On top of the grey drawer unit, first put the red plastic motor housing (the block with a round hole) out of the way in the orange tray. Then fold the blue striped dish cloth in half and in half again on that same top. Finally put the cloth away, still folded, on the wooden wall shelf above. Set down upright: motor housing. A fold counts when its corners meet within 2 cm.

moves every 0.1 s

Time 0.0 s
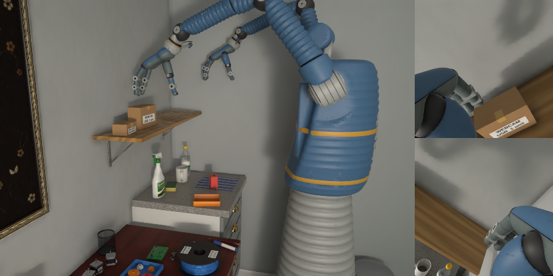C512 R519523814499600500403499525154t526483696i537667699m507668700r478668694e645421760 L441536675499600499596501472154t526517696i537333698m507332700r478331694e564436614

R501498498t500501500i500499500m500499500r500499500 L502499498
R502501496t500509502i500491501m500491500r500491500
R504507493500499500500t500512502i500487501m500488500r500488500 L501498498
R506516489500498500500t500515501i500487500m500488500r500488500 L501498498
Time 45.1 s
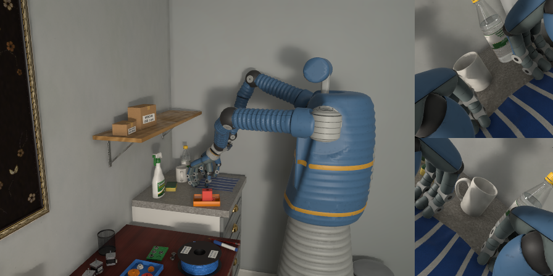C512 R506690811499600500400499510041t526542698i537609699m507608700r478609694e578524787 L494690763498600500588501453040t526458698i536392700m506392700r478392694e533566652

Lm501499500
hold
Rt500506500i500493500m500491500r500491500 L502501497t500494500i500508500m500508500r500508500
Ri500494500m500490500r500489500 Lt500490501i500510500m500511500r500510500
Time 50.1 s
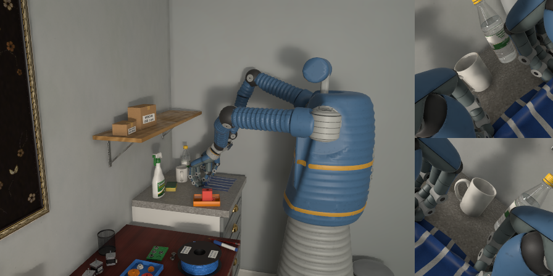C512 R507688811499600500401499510000t528565696i538587699m507587699r478584694e578521787 L494689763498600499588501453000t527430694i537415698m507418697r478417694e532564652

R501489497 L503489498
R501492497r500499500 L502491499
R502494498 L501494499
R501498499 L501498498t499507504i500499502m500498503r500503500
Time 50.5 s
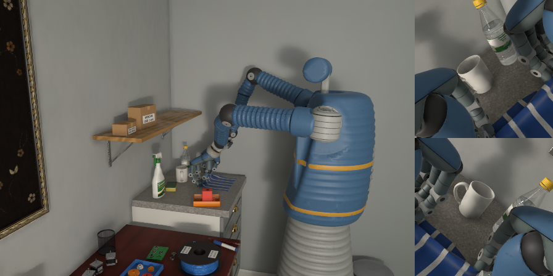C512 R507685811500600500400499510000t527566695i538588699m507583697r478583694e580519787 L494686763498600499588501453000t527430694i537415698m507418697r478417694e532562651

Lt499505504i500501502m500500503
Lt500503503i500503501m500502502
Lt501495498i499505498m500501499r500496500
Lt501495498r500496500
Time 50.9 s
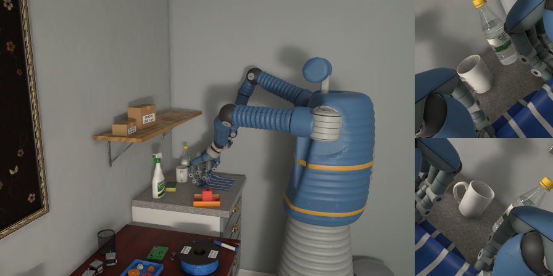C512 R507686811500600500400500510000t527566695i538588699m507583697r478583694e580519787 L494686763499600499588501453000t526435698i537416700m507418699r478419694e532562651

Lt501491497i500505498m500500499
Lt503474491i499515494m500506497
Lt503481493i499510496m500502498r500497500
L501498499t501502498i500491501m500492500r500489500
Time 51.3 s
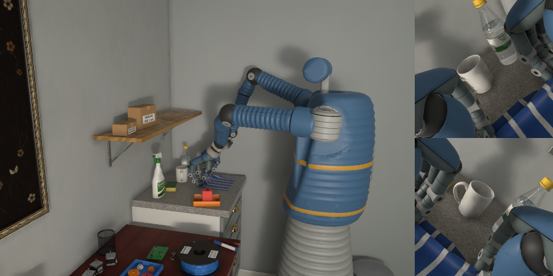C512 R507685811500600500400500510000t527566695i538588699m507583697r478583694e580519787 L494686763498600499588501453000t526431697i537415700m507418698r478415694e532562651

L502498500t502513500i500491499m500484502r500485500
L504498501501500501500t501524502i500486500m500478503r500490499
L505500501i500486500m500485501r500489500
L504502500
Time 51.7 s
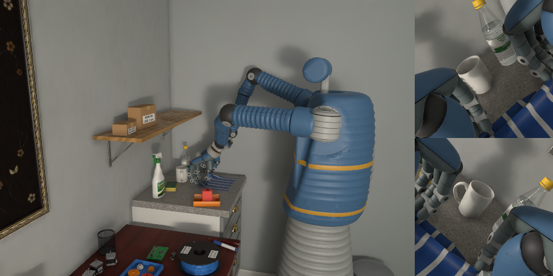C512 R507686811500600500400500510000t527566695i538588699m507583697r478583694e580519787 L495686763498600500588502453022t527448697i537403700m507399700r478401693e532562652

L502504499
L501505499
L500504498
hold
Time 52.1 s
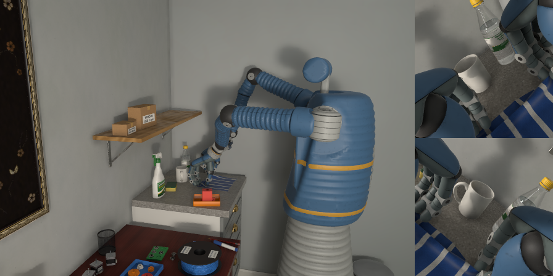C512 R507686811500600500400500510000t527566695i538588699m507583697r478583694e580519787 L495689764498600500588502453034t527455698i537396700m507395700r478394694e533563653

hold
hold
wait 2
Ri499487495 L501499499
L501501499
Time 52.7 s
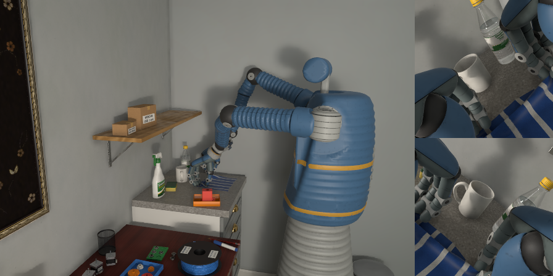C512 R507686811500600500400500510000t527566695i538588699m507583697r478583694e580519787 L495689764498600500588502453034t527455698i537396700m507395700r478394694e533563653

L502503498
L502503498
L502503498
L501503499
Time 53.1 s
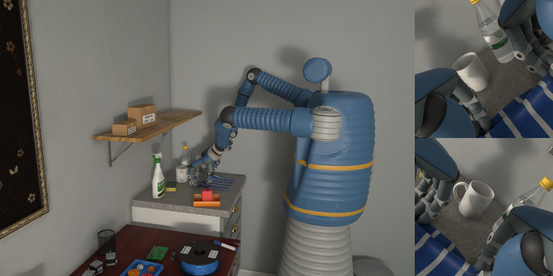C512 R507686811500600500400500510000t527566695i538588699m507583697r478583694e580519787 L495690764498600500588502453034t527455698i537396700m507395700r478394694e533564653

L501503498
hold
hold
L501502498
hold
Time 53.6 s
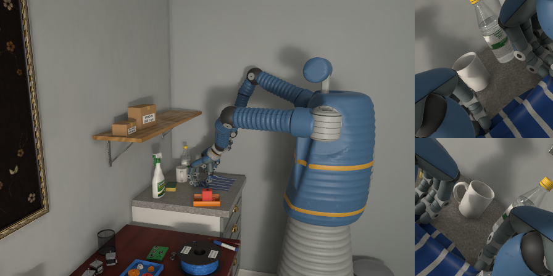C512 R507686811500600500400500510000t527566695i538588699m507583697r478583694e580520787 L495690764498600500588502453034t527455698i537396700m507395700r478394694e533565653

hold
Lt500499500
hold
Li501499500
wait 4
L501502498500500500500
L501502498499500499500i499500500
hold
L502501498t499498500
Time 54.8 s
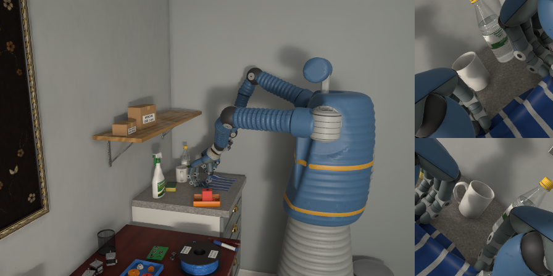C512 R507686811500600500400500510000t527566695i538588699m507583697r478583694e580520787 L495690764499600499588500453033t527455698i537396699m507396699r478394694e533565653

hold
L502502497
hold
L502502497500500500500t500501499
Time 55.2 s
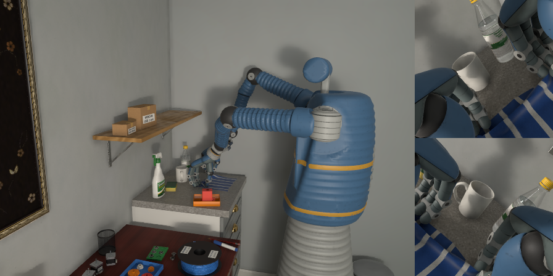C512 R507685811500600500400500510000t527566695i538588699m507583697r478583694e580519787 L495690764499600499588501453032t526454698i537396699m507396699r478394694e533565653

Li500499501
Lt500501500
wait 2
Li501498500
Lt500495500i500505500m500505500r500505500
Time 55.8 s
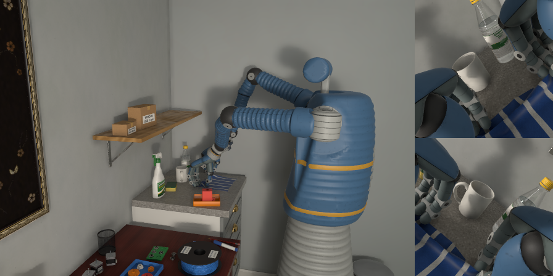C512 R507686811500600500400500510000t527566695i538588699m507583697r478583694e580520787 L495690764498600500588501453033t526455698i537396700m507395699r478394694e533565653

hold
Li500505500m500505500r500505500
Lt500496500i500504500m500504500r500504500
Lt501496499i500504499m500501500r500506500
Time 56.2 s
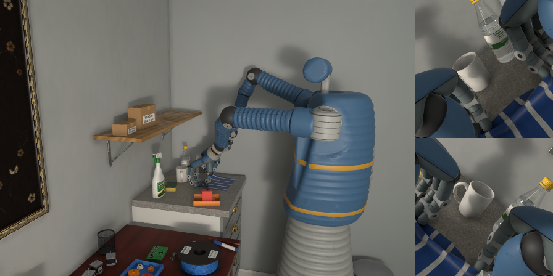C512 R507686811500600500400500510000t527566695i538588699m507583697r478583694e580520787 L495690764499600500588501453022t526450698i537402700m507402699r478401694e533565653

Lt501486496i500509497m500504498r500506500
Lt502481495i500511497m500505498r500505500
Lt501487496i500507498
L502501498t500496499i500502500
